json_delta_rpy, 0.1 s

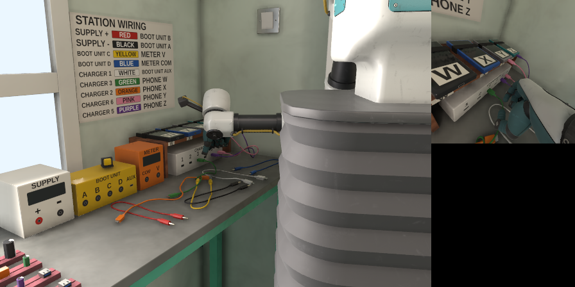R 357 -509 71, 26 -15 -96, -15 -98 11, 9, tips 17 30 106, 18 64 108, 6 44 74, -10 40 66, -22 39 59. Base. Camera 169 580 361, 14 -96 -23, -99 -15 0

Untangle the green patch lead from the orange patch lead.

{"arm": {"position": {"x": 3.0, "y": 13.9, "z": 3.1}, "rotation": {"roll": -0.1, "pitch": 0.0, "yaw": 6.0}}}
